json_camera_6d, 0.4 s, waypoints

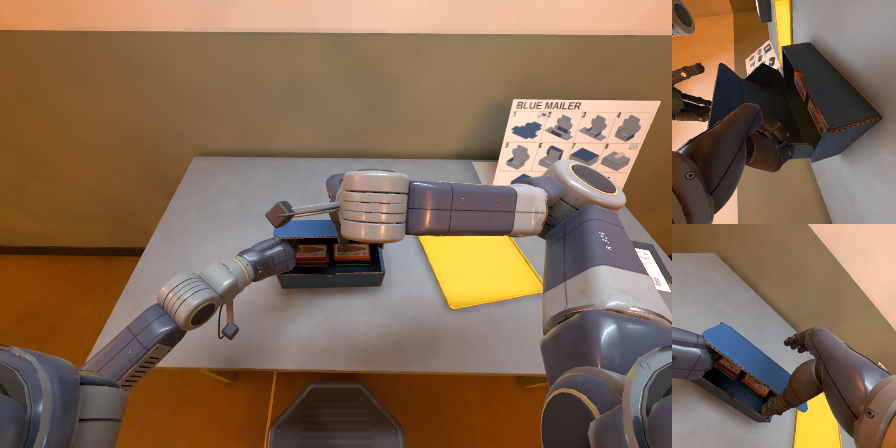R 6 -11 505, -1 50 87, -14 -86 49, 96, tips 15 -12 123, 21 104 125, 4 107 125, -12 107 121, -28 105 102. L -125 48 613, -6 -35 93, -99 10 -2, 0, tips 15 -37 124, 21 -49 124, 4 -51 124, -12 -53 120, -27 -53 109. Base. Head 0 53. Camera 655, 0 -60 -80
{"right": {"position": [0.006, -0.011, 0.505], "rotation": [-0.990, 0.119, -0.076, -0.141, -0.860, 0.491], "gripper": 0.096, "thumb": [0.015, -0.012, 0.123], "index": [0.021, 0.104, 0.125], "middle": [0.004, 0.107, 0.125], "ring": [-0.012, 0.107, 0.121], "little": [-0.028, 0.105, 0.102]}, "left": {"position": [-0.125, 0.048, 0.613], "rotation": [0.089, 0.930, 0.356, -0.994, 0.104, -0.024], "gripper": 0.000, "thumb": [0.015, -0.037, 0.124], "index": [0.021, -0.049, 0.124], "middle": [0.004, -0.051, 0.124], "ring": [-0.012, -0.053, 0.120], "little": [-0.027, -0.053, 0.109]}, "base": [0.000, 0.000, 0.000], "head": [0.001, 0.920]}

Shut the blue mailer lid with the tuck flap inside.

{"right": {"position": [-0.010, 0.026, 0.554], "rotation": [-0.993, 0.095, -0.072, -0.118, -0.866, 0.487], "gripper": 0.096, "thumb": [0.016, -0.012, 0.123], "index": [0.022, 0.106, 0.124], "middle": [0.004, 0.106, 0.125], "ring": [-0.012, 0.107, 0.121], "little": [-0.028, 0.105, 0.102]}, "left": {"position": [-0.124, 0.048, 0.614], "rotation": [0.087, 0.930, 0.357, -0.994, 0.102, -0.025], "gripper": 0.000, "thumb": [0.017, -0.059, 0.114], "index": [0.019, -0.034, 0.116], "middle": [0.004, -0.047, 0.122], "ring": [-0.012, -0.054, 0.120], "little": [-0.027, -0.054, 0.109]}, "base": [0.000, 0.000, 0.000], "head": [0.001, 0.919]}
